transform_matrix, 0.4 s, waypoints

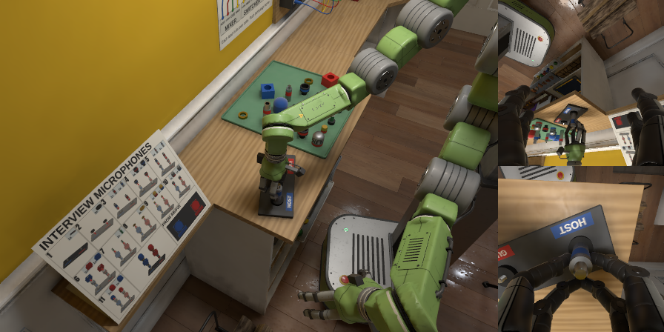R 491 165 68, 0 0 -100, 25 97 0, 18, tips 18 -17 146, 18 17 146, -18 4 146, -18 -6 146. L 304 503 181, 26 -43 -87, 85 52 0, 126, tips 18 74 147, 18 -74 147, -18 -74 147, -18 74 147. Base. Camera 435 830 946, 12 -64 -76, -98 -20 0
right matrix: -0.969 0.247 0.001 0.491 0.247 0.969 0.001 0.165 -0.001 0.001 -1.000 0.068; gripper: 0.018; thumb: 0.018 -0.017 0.146; index: 0.018 0.017 0.146; middle: -0.018 0.004 0.146; ring: -0.018 -0.006 0.146
left matrix: -0.453 0.851 0.264 0.304 0.737 0.524 -0.426 0.503 -0.501 0.002 -0.865 0.181; gripper: 0.126; thumb: 0.018 0.074 0.147; index: 0.018 -0.074 0.147; middle: -0.018 -0.074 0.147; ring: -0.018 0.074 0.147
base: 0.000 0.000 0.000

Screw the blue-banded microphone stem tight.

right matrix: -0.902 0.432 0.000 0.488 0.432 0.902 0.000 0.162 0.000 0.000 -1.000 0.066; gripper: 0.004; thumb: 0.019 0.004 0.136; index: 0.015 -0.012 0.132; middle: -0.018 -0.022 0.128; ring: -0.018 0.021 0.129
left matrix: -0.453 0.851 0.264 0.304 0.738 0.524 -0.425 0.503 -0.500 0.002 -0.866 0.181
